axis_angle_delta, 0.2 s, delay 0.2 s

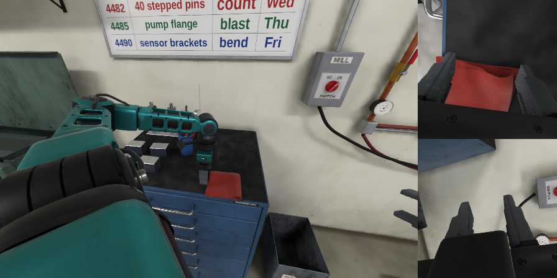R 567 1 173, 33 89 -31, 24 24 94, 42. L 340 449 45, -2 2 -100, 70 71 0, 78. Camera 92 74 468, 49 70 -51, 82 -57 0

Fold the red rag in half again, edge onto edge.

right position: 0.0 0.0 0.0
left position: 0.3 0.1 -2.7; rotation: 0.44 0.89 -0.08 0.5; gripper: 8.1
